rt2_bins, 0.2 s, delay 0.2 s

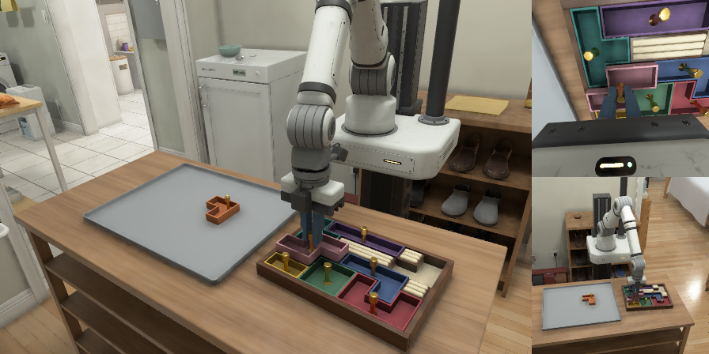R 586 100 930, 0 1 -100, 7 100 1, 12. Base. Camera 1131 409 1378, -71 -54 -45, -58 81 -6

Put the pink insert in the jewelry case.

0 128 128 127 128 128 128 240 128 128 128
